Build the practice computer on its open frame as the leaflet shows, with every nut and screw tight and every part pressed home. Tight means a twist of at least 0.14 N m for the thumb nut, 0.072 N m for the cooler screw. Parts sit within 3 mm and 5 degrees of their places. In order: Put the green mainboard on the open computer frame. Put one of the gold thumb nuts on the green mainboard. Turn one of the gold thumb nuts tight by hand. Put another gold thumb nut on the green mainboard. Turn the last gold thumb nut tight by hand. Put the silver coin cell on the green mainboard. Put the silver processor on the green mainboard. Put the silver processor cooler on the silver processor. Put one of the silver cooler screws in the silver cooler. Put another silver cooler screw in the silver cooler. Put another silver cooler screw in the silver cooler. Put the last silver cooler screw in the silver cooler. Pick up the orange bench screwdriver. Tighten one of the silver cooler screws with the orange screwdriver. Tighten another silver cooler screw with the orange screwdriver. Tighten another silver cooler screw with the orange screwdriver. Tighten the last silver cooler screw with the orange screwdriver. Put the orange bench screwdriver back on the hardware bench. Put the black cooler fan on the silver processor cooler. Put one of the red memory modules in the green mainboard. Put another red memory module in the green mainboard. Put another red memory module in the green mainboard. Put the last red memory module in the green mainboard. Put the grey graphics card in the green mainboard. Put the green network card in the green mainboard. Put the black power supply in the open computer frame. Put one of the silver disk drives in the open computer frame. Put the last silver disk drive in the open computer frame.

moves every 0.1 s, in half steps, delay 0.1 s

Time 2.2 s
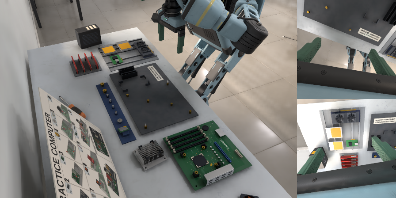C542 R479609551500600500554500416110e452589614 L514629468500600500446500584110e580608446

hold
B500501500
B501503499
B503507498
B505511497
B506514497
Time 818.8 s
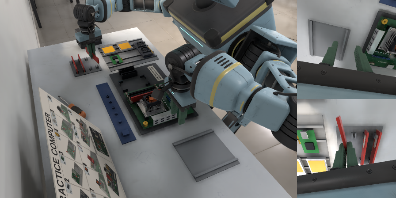C542 R425667512500600500422500437005e462625578 L515648388500600501460499592039e572598335

R531502474500478500500
R529502475500478500500
R530500477500478500500
R532500476500478500500
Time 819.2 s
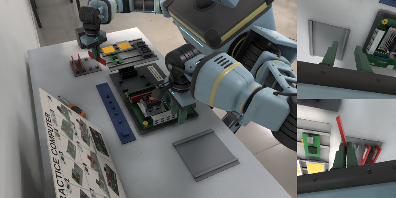C542 R432667506499600500434499425005e461626576 L515648388500600501460499592039e572598335

R531500474500478500500
R532500471500478500500
R532500471499478498500
R532500471499478498500
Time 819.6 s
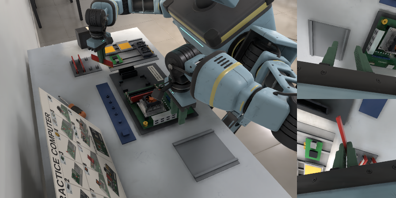C542 R439667500500600499448499415005e460627573 L515648388500600501460499592039e572598335

R533500473500478500500
R534498475500478500500
R534498475500478500500e489496481
R533498473502478499500 Le501496502
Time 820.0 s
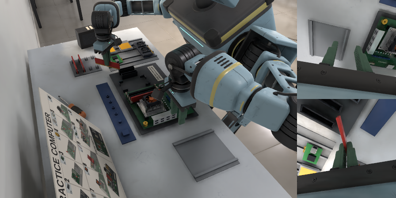C542 R446667494500600500463499407005e458627569 L515648388500600501460499592039e572598335

R531498474500478500500
R532500476500478500500
R532502476500478500500
R531500474500478500500
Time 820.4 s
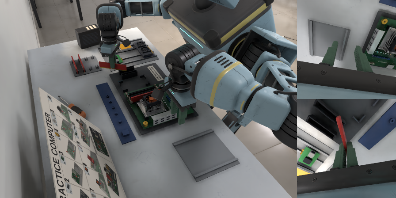C542 R453667488500600500479500402005e455628564 L515648388500600501460499592039e572597335

R530498472500478500500
R528500474499478498500e489490474
R531502474499478498500e490480476
R533500473500478500500
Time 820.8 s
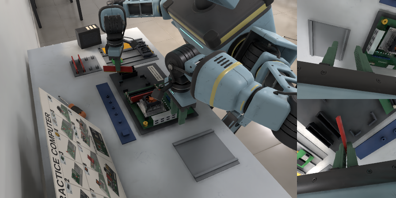C542 R460667482500600500496500400005e453626558 L515648388500600501460499592039e572597335

R532500471500478500500
R531502474500478500500
R529500475500480500500
R531500474500478500500
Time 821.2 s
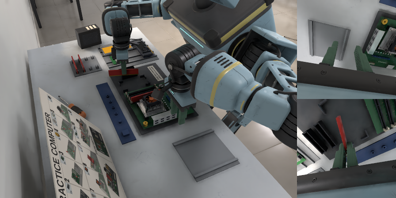C542 R466667476500600500513500401005e451627551 L515648388500600501460499592039e572597335

R533500473500478500500
R533500473500478500500
R532500471499478498500e493484465
R532502471499480498500e493472465
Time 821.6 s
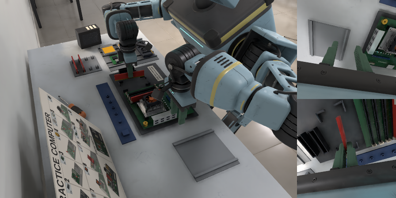C542 R473667470500600500529500404005e449626542 L515648388500600501460499592039e572597335

R531500470500482500500
R531500467500486500500
R531502463500492500500
R531504458500496500500
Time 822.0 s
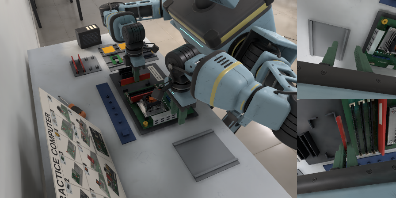C542 R480668463500600500539500408005e448624532 L515648388500600501460499592039e572597335

R530506456
R528506457
R525504464
R519504470
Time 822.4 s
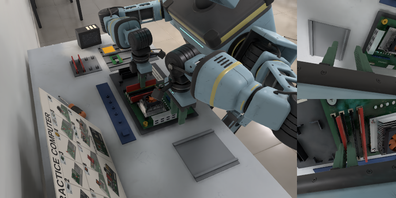C542 R486669454500600500540500408005e449625520 L515648388500600501460499592039e572597335

R514506477
R510508485
R505508492
R501508497
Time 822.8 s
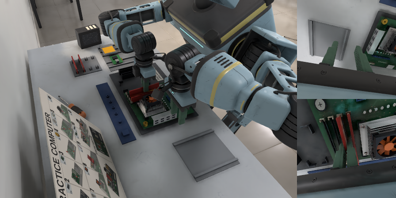C542 R489670450500600500540500408005e450626516 L515648388500600501460499592039e572597335

hold
hold
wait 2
R499500503
hold
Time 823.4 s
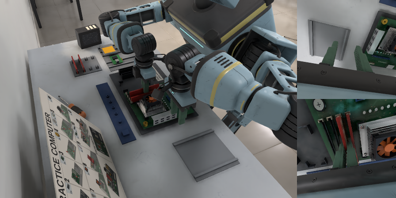C542 R488671450500600500540500408005e450626516 L515648388500600501460499592039e572597335

R499502503
R499504503
hold
R498502501
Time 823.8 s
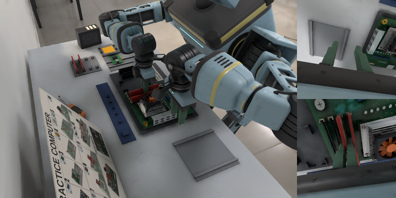C542 R488672451500600500540500408005e450627517 L515648388500600501460499592039e572597335

hold
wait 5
R502502499
hold
R502502499
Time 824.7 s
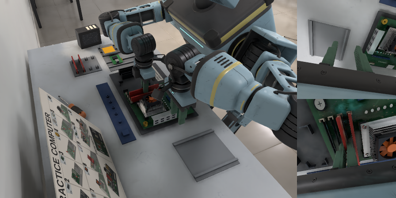C542 R488672451500600500540500408005e450627517 L515648388500600501460499592039e572597335

R502504499
hold
R501506502
hold
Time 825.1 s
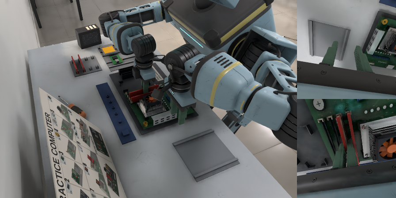C542 R488672450500600500540500408005e450627517 L515648388500600501460499592039e572597335

R501506502 L500500500
hold
R502506499
hold
R501508502
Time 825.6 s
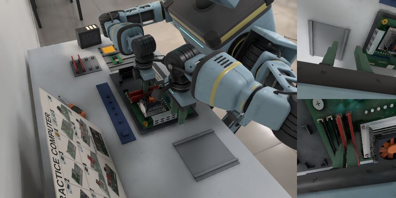C542 R488673450500600500540500408005e450627517 L515648388500600501460499592039e572597335

R501508502
R501508502500500500500
R503508501
R503508501
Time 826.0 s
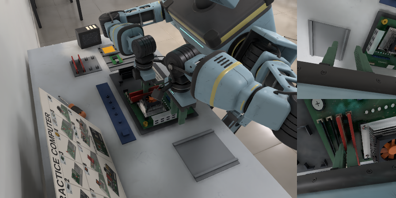C542 R488674450499600500540500408005e450628517 L515648388500600501460499592039e572597335

R503508501
hold
R501510502
hold
R501512502
hold
R500500500500500500500
hold
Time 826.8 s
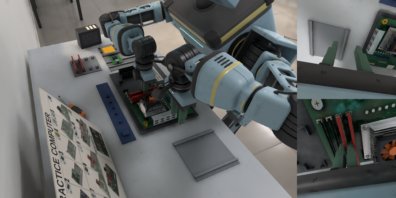C542 R488674450499600499540500408005e450628517 L515648388500600501460499592039e572597335

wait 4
R501500502502500499490
hold
hold
R501502502
R501504502
hold
R501506502
R501508502
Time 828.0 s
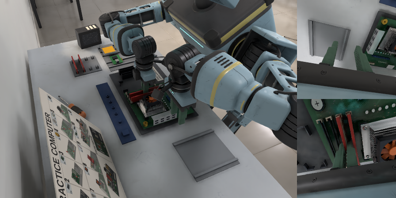C542 R488674450499600500540500408005e450628517 L515648388500600501460499592039e572597335

R501510502
hold
R501512502
R501514502
hold
R501516502
hold
R501516502
R501518502
R501520502
R501520502
R501516502
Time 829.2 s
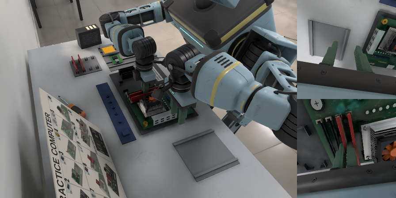C542 R488675450499600500540500408005e450629517 L515648388500600501460499592039e572597335

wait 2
R501514502500500500500
hold
R503510501
R503508501
R501504502
R501500502
R501498502
R501494502
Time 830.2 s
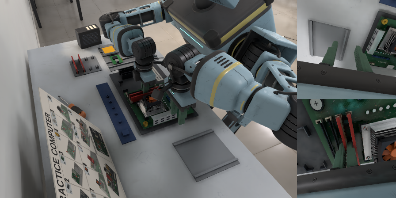C542 R488675450500600500540500408005e450629517 L515648388500600501460499592039e572597335

hold
R501492502
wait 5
R501494502500500500514
R501496502500500500505
R500498500
R501502497
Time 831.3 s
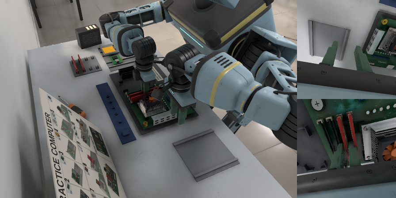C542 R488675451500600500540500408009e450629517 L515648388500600501460499592039e572597335

hold
R500502500
hold
hold
R498494501
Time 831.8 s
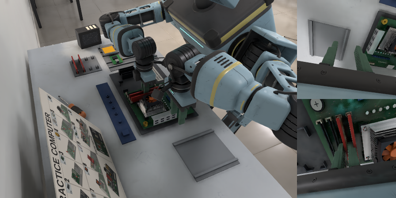C542 R488675450500600500540500408009e451629517 L515648388500600501460499592039e572597335

R498488501
R500478500
R501470502
R496466509
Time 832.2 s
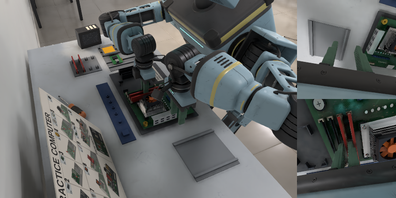C542 R488671451500600500540500408009e450626517 L515648388500600501460499592039e572597335

R486466520500500500503
R474468534e488458542
R463472543500504500500e488452558
R454482544500514500500
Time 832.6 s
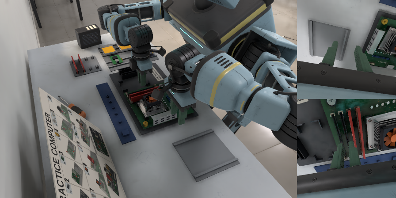C542 R483664458500600499539500408012e448619526 L515648388500600501460499592039e572598335

R447494539500524500500
R444502539502530499500
R443504537502534499505
R444506539500534500500
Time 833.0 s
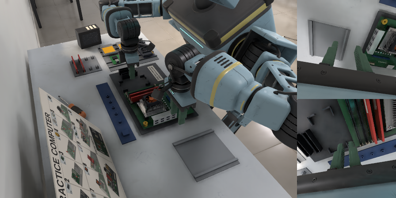C542 R471663466500600500518500402017e448619539 L515648388500600501460499592039e572597335

R445506540500532500497
R447506539500532500500
R447506539501534502500
R447504539501534502500e510494548
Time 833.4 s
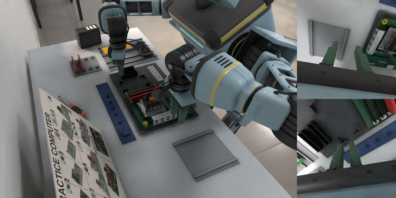C542 R459664475500600500493500400014e450619551 L515648388500600501460499592039e572597335

R447502539500532500500
R445502540500532500500
R445504540500532500500
R444504539500532500505
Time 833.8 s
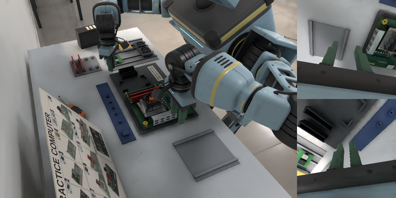C542 R447665484500600500468500405014e453619561 L515648388500600501460499592039e572597335

R446502538500532500500
R446504538501534502500
R446506538501534502500
R445506540500532500500
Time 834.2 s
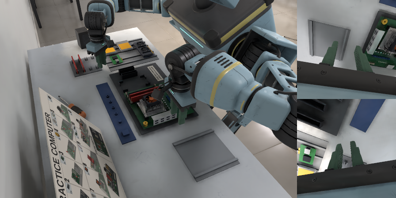C542 R435666493500600500445500416019e455619567 L515648388500600501460499592039e572597335

R445504540500532500500
R445504540500532500500e509494518
R448504538500532500503
R447504539501532502500
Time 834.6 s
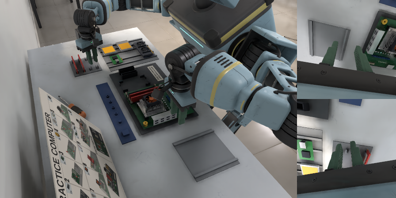C542 R424667502500600500426500432020e457619571 L515648388500600501460499592039e572597335

R445504540501532502500
R444502539500532500496
R447504539500532500500
R456514539501526502500
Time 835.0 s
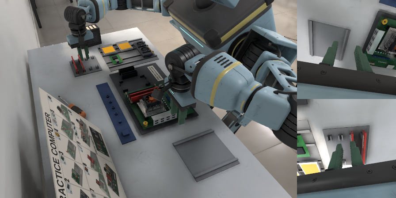C542 R412668510500600500412500452018e458619572 L515648388500600501460499592039e572597335

R463522536501518502500
R475532532
R486540523500502500497
R495540515
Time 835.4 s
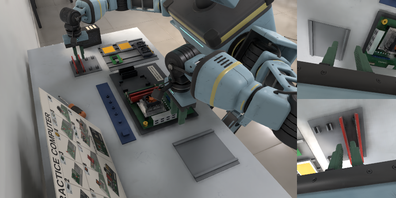C542 R406675517500600500408500460015e459621573 L515648388500600501460499592039e572597335

R499532505
R501524502
R502516499
R501508497
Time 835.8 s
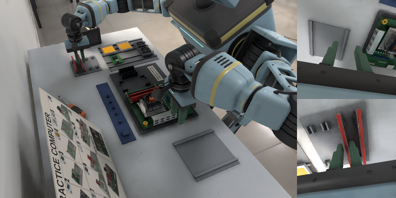C542 R406680518500600500409500460015e459623574 L515648388500600501460499592039e572597335

hold
R500500500
hold
R500500500498500501495
hold
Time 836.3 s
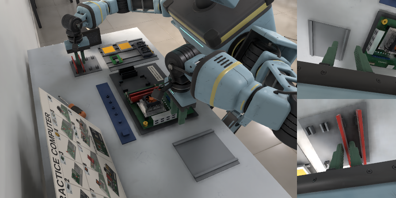C542 R406680518500600500409500460010e459623574 L515648388500600501460499592039e572597335

R500500500500500500497
hold
R500500500500500500497
hold
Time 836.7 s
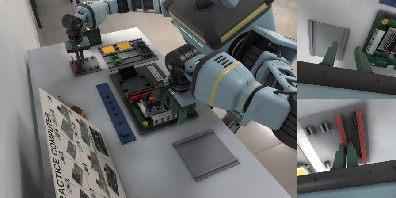C542 R406680518500600500409500460005e459623574 L515648388500600501460499592039e572597335

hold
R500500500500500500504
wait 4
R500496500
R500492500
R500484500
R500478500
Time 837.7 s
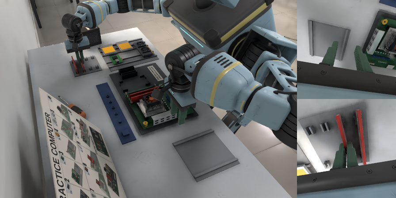C542 R406679518500600500409500460005e459623574 L515648388500600501460499592039e572597335

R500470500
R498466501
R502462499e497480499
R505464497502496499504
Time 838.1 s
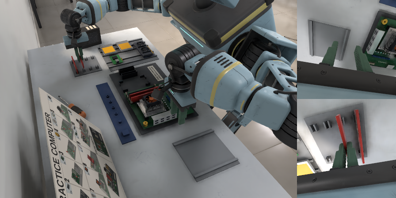C542 R406673518500600500409500460006e459620574 L515648388500600501460499592039e572597335

R514470492500490500500
R521480485500486500500
R526490482500482500500
R532496479500480500500
